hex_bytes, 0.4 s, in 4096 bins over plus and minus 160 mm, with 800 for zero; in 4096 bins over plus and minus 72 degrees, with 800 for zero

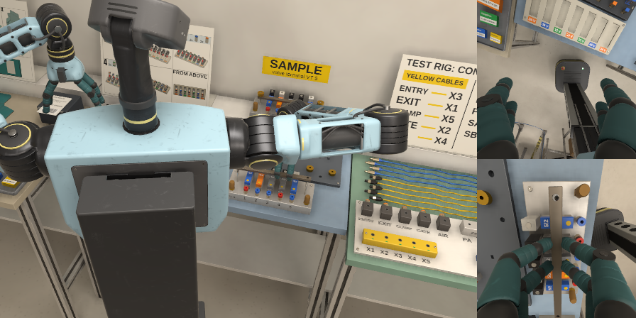R 176 905 974, 0 100 0, -23 0 -97, 7, tips 18 -11 129, 19 12 131, -19 12 130, -19 -11 130. L -400 651 943, 0 100 0, 99 0 11, 112, tips 19 66 131, 19 -66 131, -19 -66 131, -19 66 131. Base. Camera 992, 3 66 75, 100 -4 0

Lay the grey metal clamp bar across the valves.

7FD80C8497FE80380EFFF800800800800800800800800800800800800800800800800800800000800800800800800800800800800800800800800800800
